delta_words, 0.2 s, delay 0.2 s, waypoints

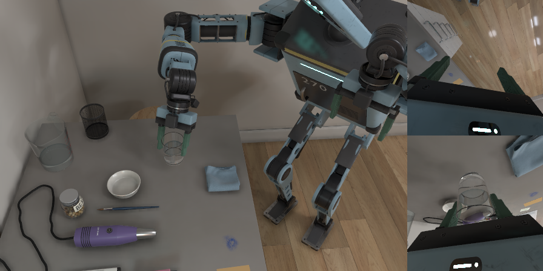R -98 814 790, -16 89 -42, 93 0 -37, 68. L 364 599 661, 0 100 0, 75 0 -66, 110. Camera 917, 0 69 72, 100 0 0

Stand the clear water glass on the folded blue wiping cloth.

R right 80 near 20 tipright 1 close 4 L near 1
